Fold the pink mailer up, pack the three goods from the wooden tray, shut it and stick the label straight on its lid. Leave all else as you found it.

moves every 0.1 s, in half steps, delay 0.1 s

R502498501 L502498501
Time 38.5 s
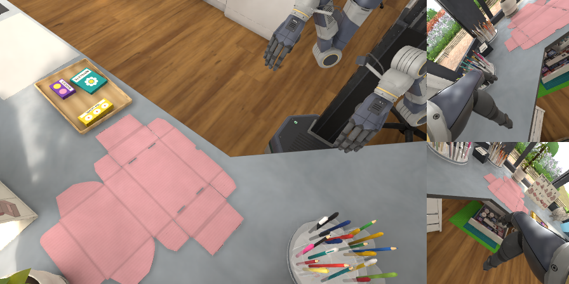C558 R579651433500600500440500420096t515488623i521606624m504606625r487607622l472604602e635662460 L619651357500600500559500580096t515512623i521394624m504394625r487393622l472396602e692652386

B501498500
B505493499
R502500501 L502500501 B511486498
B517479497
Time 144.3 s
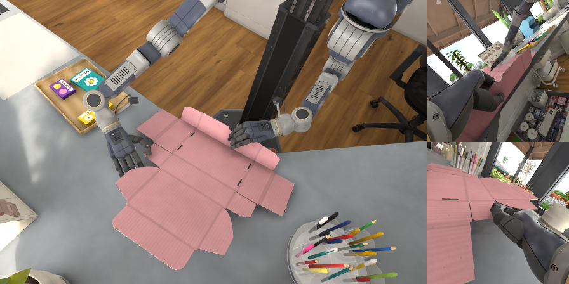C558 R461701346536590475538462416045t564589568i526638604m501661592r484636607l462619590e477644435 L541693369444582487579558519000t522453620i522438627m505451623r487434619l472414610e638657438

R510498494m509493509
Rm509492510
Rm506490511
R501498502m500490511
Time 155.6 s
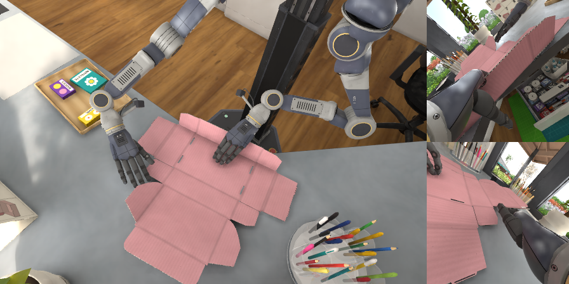C558 R459702343517594469548465419026t555604574i525638604m503653602r483645598l460623585e479649439 L536701364481596480568528568096t515512623i521393624m504391625r488394621l472398603e641662376

R502504490496496520500 Li499500500m503520503
R505502488497496518500
R505502488499494517500 Lm503521503
R511502488501496513500
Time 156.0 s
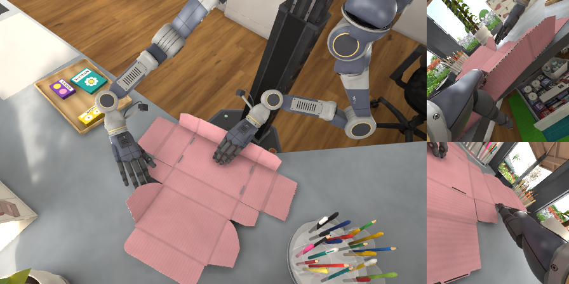C558 R459702341506594468554470421026t555604574i525638604m504653603r483645598l460623585e480650439 L536701364481596480568528568096t515512623i521393624m504391625r488394621l472398603e641662376

R515502487502498509500 Li500501500m503522503
R519502486502496506500
R519500486504496505500 Lm503522503
R519500486504498502500 Lm503522503
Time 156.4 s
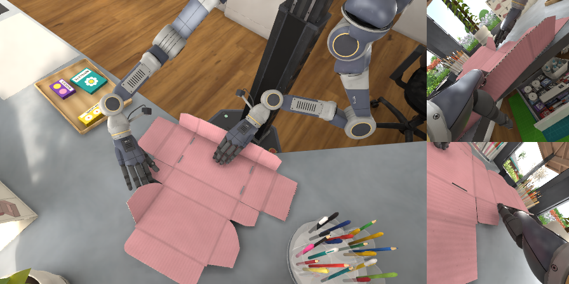C558 R461703338501595469557475422026t555604574i525638604m504652603r483645598l460623585e480650438 L535701363481596480568528568096t515512623i521394624m504392625r488394621l472398603e641662376

R521500484504498499500 Lm503523503
R524498485504496499500
R524498485503496497500 Li501501501
R525496486503496495500
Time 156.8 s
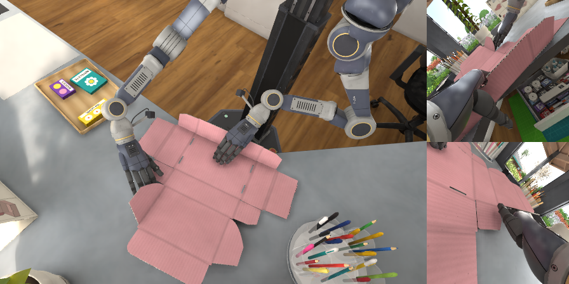C558 R465703335502596473557477421026t555604574i525638604m503652604r483645598l460623585e481648434 L536700363481596480568528568096t515512623i521394624m504394625r488394621l472397603e641662376

R526496488503498495500 Li500500501
R529496488502498496500i500501498
R528496489500496494500i501504496
R519496494i502504496 L502524506m503518503
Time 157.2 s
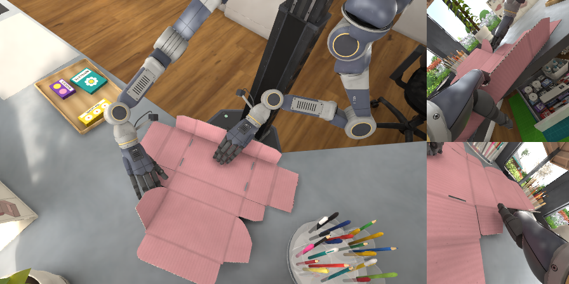C558 R470703332507597475556475421025t555604574i524636605m502652603r483645598l460623585e482647431 L536700363481596480568528568096t515512623i521395625m504397625r488394621l472397603e641662376

Ri503504496
Ri505504496 Lm502515503
Ri506504496 Lm502514503
R506496500499496498500i507503496 Lm503513503
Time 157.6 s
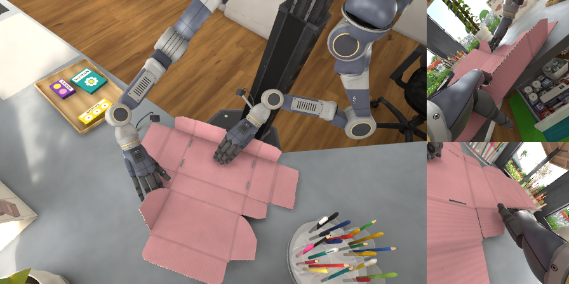C558 R470703332507597475556475421027t555604574i525637604m503654601r483645598l460623585e483647431 L535700363481596480568528568096t515512623i521395625m504398626r488394621l472397603e641662376

R506492500493494495500 L502524506m503512503
R506484500485490492500 Lm503511503
R507478502482488489500i504503497
R507472502485486489500i502504497 Lm503509503
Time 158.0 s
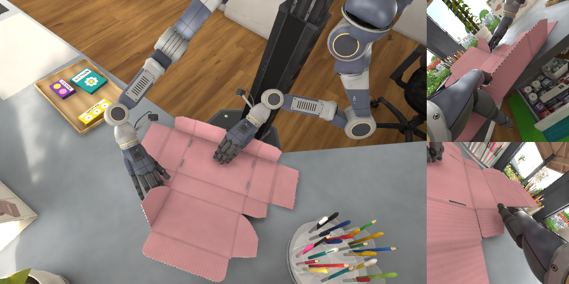C558 R471701332512594469557468425026t555604574i528636605m505655600r483645598l460623585e483647431 L536700363481596480568528568096t515512623i521395625m504398626r488394621l472397603e641662376

R510468505485482489500i499504496 Lm503509503
R509464508486480491500i497506494 Lm503508503
R509464513492480494500i496504496 Lm503508502
R509466516496480498500 Lm503507502
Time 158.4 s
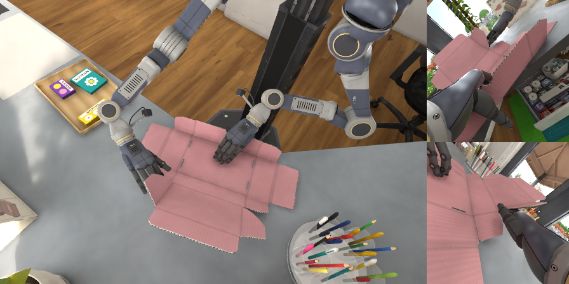C558 R473693333524590462564457437026t555604574i522634607m506655599r483645598l460623585e481644429 L536700364481596480568528568096t515512623i521395625m504397626r488394621l472397603e641662376

R510468520498480501500i502504496
R513468521501480504500i507504496 Lm503506502
R513472521501480507500i510504496e487492509 Lm504505502
R512476519501480510500i510504496
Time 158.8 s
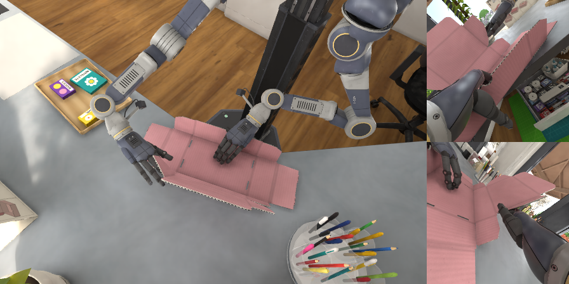C558 R474687337525590466574459447025t555604574i523633608m506655599r483645598l460623585e479642430 L536700364481596480568528568096t515512623i521395625m504397626r488394621l472397603e641662376

R512478519501480513500i510504496 Lm504504502
R513480518499480514500i508504496 L501524504
R509480516499480514500i504504496 Lm504503502
R506482513499482514500i500504496
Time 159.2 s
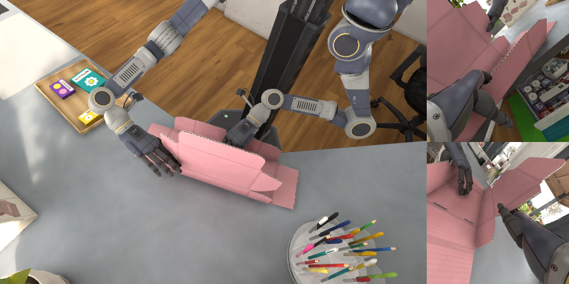C558 R476683341520593468585467458026t556603574i530634607m506655599r483645598l460623585e477641432 L536700364481596480568527568096t515512623i521395625m504396626r488394621l472397603e641662376

R505488509i495505496 Lm504503502
Ri493504495
R503498503500498500500i493504495 Lm504502502
Ri497504495
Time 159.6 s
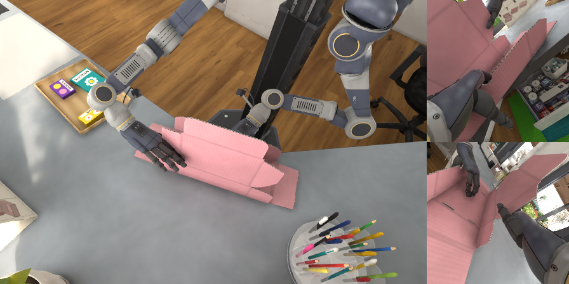C558 R477681342518593469587470462028t556603575i522637605m506655599r483645598l460623585e477641432 L536700364481596480568527568096t515512623i521395625m504394625r488394621l472397603e641662376

Ri503504496 Lm503503502
hold
R500500503498498501500
R502496511492496507500 L501524502
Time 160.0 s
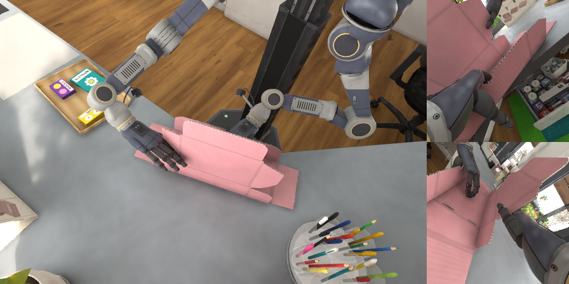C558 R477681342518593469588470462028t556603574i521637604m506655599r483645598l460623585e477641432 L536700364481596480568527568096t515512623i521395625m505393625r488394621l472397603e641662376

R506494522485494513500
R507492526481494514500 Lm502504502
R508492525482494513500 Lm502505502
R509494522482494513500i507503497
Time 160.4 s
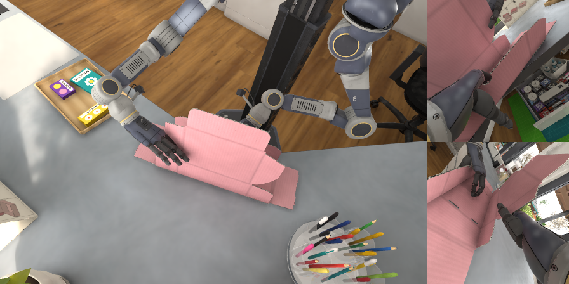C558 R477680346510590458592475469028t557603575i520637604m506655599r483645598l460623585e477649441 L536701364481596480568527568096t515512623i521395625m505393625r488394621l472397603e641662376

R510496520481494514500i510504496 Li501498499m502505502
R510498520482494513500 Lm501505502
R509498519482494513500i510503496
R510498518482494516500i508503496 Lm501506502
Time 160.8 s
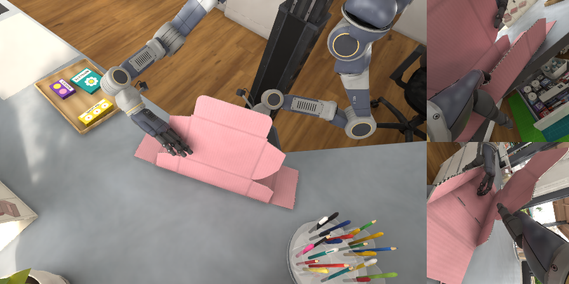C558 R478680350502584445595481475029t557603575i528639603m506655599r483645598l460623585e480655449 L536701364481596480568527568096t515512623i521396625m505393625r488394621l472397603e641662376

R512500519482496516500i505503496e516522536 L503522503i501497499
R513504521483496515500 Li501496499
R514506522483496515500
R511508522482498516500 L501524502m501507503
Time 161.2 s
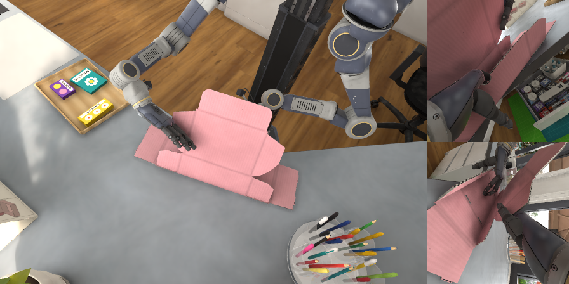C558 R480680354495575434597489479030t557603575i530640601m506655599r483645598l460623585e485661457 L536701364481596481568527568096t515512623i522393624m504392624r488394621l472397603e641662376

R511508522482498516500 Li500501500
R511508522483496515500
R507508520485496513500 Lm502508503
R505506514491498508500
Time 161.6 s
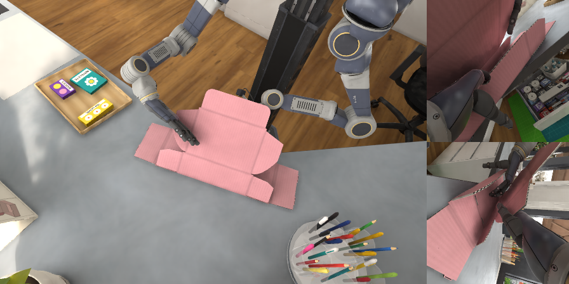C558 R481681357489566425598496481029t557603575i528640601m506655599r483645598l460623585e493666463 L536701364481596480568528567096t515512623i522394624m504392624r488394621l472397603e641662376

R504504507 Li499501501m502508504
Lm501509504
hold
L503522500
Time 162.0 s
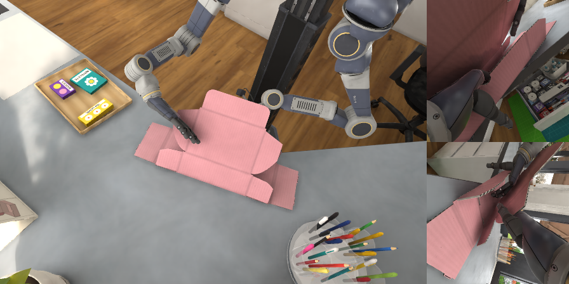C558 R481681358487563423598497481029t557603575i527640601m506655599r483645598l460623585e494667464 L536701364481596480569528567096t515512623i521394624m504393625r488394621l472397603e641662376

L503516500
L503512500
L503512500i500499500m501509502
hold
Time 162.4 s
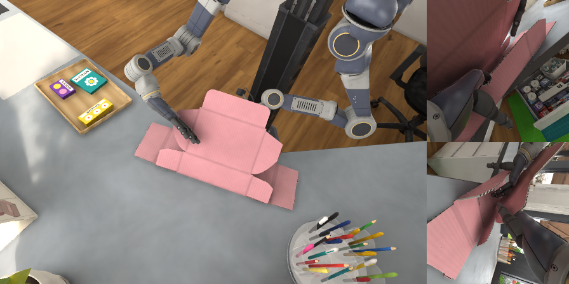C558 R481681358487563424598497481029t557603575i526640601m506655599r483645598l460623585e494667464 L536700364481596481569526567096t515512623i521395624m504393626r488394621l472397603e641662376

hold
hold
R505504509500500503500 L503514503
R506506516500504503500 L503512503m501508501
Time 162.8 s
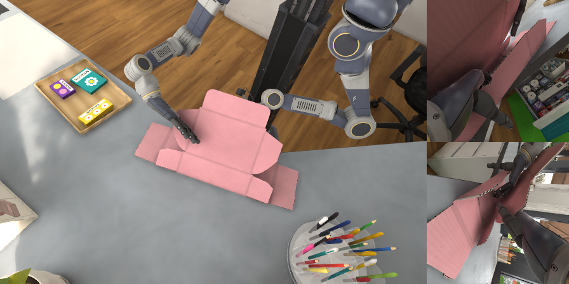C558 R481681359487563424598497480030t557603575i527640601m506655599r483645598l460623585e495667465 L535700364482597482569526568096t515512623i521395625m505394626r488394621l472397603e641662376

R507506517501506502500
R507504517503508503500 L503512500
R507502517501508504500 L503510500m500507501
R508502515500506503500
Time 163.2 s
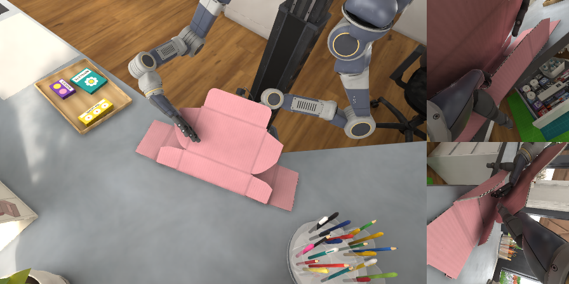C558 R482681362481563425596497473030t557603574i527641600m506655599r483645598l460623585e500670468 L535700364482597482569525568096t515512623i521395625m505396625r488394621l472397603e641662376

R508504515500508503500 Lm499505502
R509504516501508502500 Lm499504502
R509502516501508502500 Lm499503502
R508502515501508504500 Lm499502501
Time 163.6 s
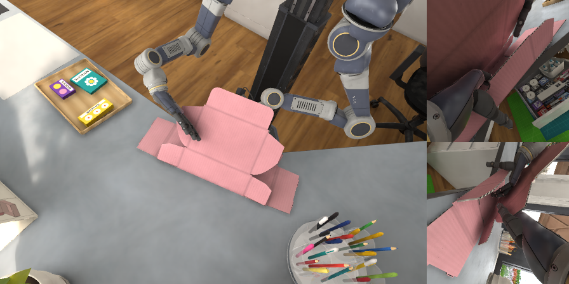C558 R483681365476563426594496467030t557603574i528642599m506655599r483645598l460623585e506672470 L535700364482597482570525567096t515512623i521395625m505396626r488394621l472397603e641662376

R508502515500508503500 Lm499502501
R509504516501508502500 L504510499m499501501
R509504516501508502500
R509504516501508502500i504499501 Lm499502501
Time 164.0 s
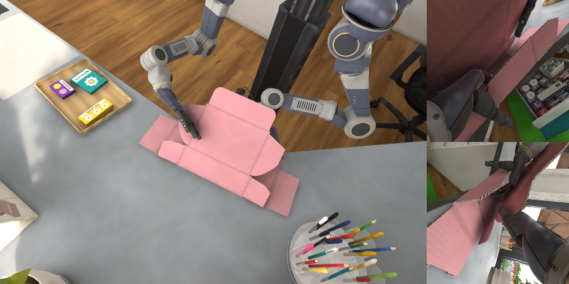C558 R483681368472563428592497461031t557603574i528642599m506655599r483645598l460623585e513674471 L536700364483597483570525567096t515512623i521395625m504395626r488394621l472397603e641662376

R509504516503508503500
R509502513503506503500
R507502508501504502500 L502510499
hold
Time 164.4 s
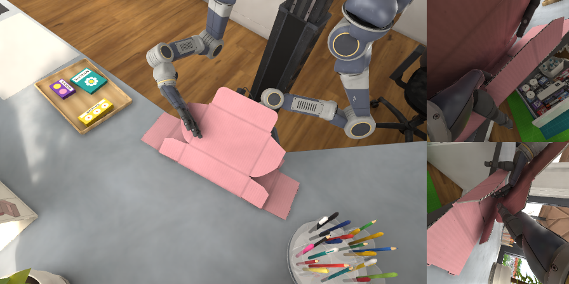C558 R485681371467563430590497456031t557603574i528642599m506655599r483645598l460623585e518674472 L536700364483597483570524568096t515512623i521395625m503394625r488394621l472397603e641662376

hold
R505504509500502503500
R509504513500506503500
R509504516503508503500 Lm500503501
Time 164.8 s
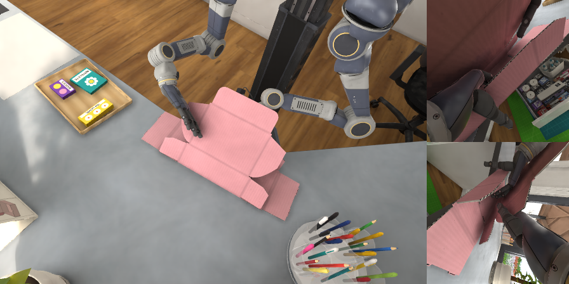C558 R485681372466563430589496454031t557603574i528642599m506655599r483645598l460623585e522675472 L535700364483597483570525568096t515512623i521395625m503393625r488394621l472397603e641662376

R509504516503508503500
R509504513501508502500
R509504511501508502500 L503510500m500504501
R509502511501508502500 Lt499500500
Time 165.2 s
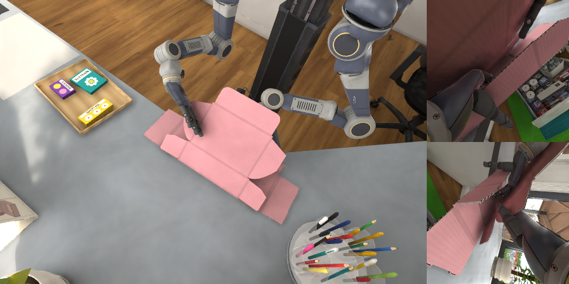C558 R486681374462563433585496448031t557603574i528642599m506655599r483645598l460623585e529675473 L535700364483597483570525568096t515512623i521395625m504392625r488394621l472397603e641662376

R511504512501508502500 Lm500505501
R511504512501508504500
R511502512503508503500 Li501498499
R512502514501508502500 L503510500m501506502
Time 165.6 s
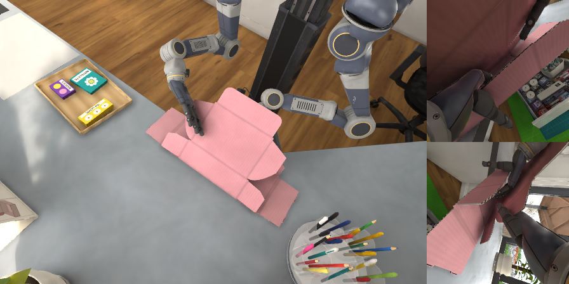C558 R488681377457563435582497443031t557603575i528642598m506655599r483645598l460623585e537674473 L536700364483597483569525568096t515512623i521395624m504392625r488394621l472397603e641662376

R513502512501508502500
R512502511503508503500 Lt501500500
R512502511503508503500 Li500496499
R512504511501508502500 Lm500506502
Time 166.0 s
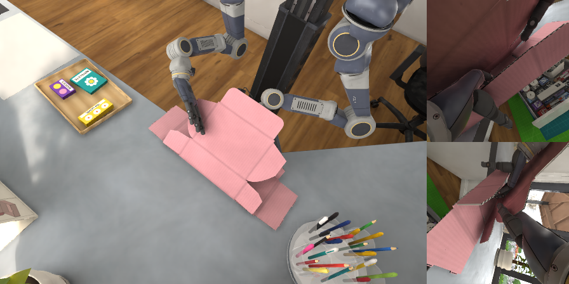C558 R489681379453563438578497437031t557603575i528642598m506655599r483645598l460623585e545673473 L536700364482597482569525568096t515512623i521397625m504393625r488394621l472397603e641662376

R512504511501508502500 Li500496498
R513504512501508502500e544488496 Li500499500m500507502
R513504512501508502500 Li500501500
R513502512501508502500
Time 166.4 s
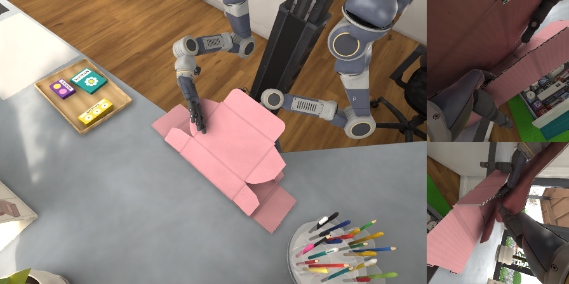C558 R491681382449563441573496432031t557603575i528642599m506655599r483645598l460623585e553671473 L536700364482597482569525568096t515512623i521392623m504392625r488394621l472397603e641662376

R512502511503508503500 Lm500508502
R508504506 Li500501501
Li500500501
hold
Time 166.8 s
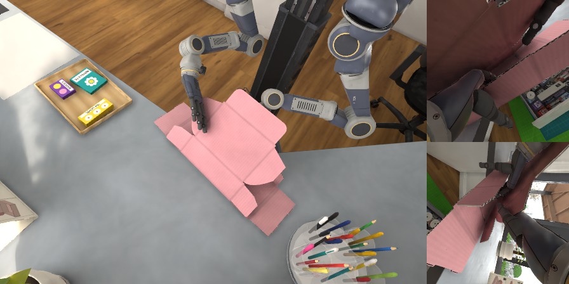C558 R493681384446563444570497429031t557603575i528642599m506655599r483645598l460623585e558669473 L536700364482597482569525568096t515512623i521394624m504392625r488394621l472397603e641662376

Lm500509502
Lt499500500
L503516500
L503518500
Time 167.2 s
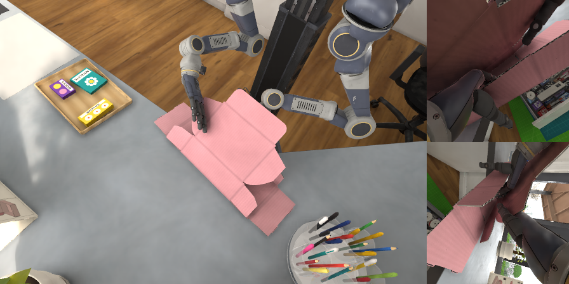C558 R493681384446563444570497429031t557603574i528642599m506655599r483645598l460623585e558669473 L536700364482597482569526567096t515512623i521396625m504393625r488394621l472397603e641662376

L503518500i500498500
L503518500i500498499
L503520500m499509502
hold
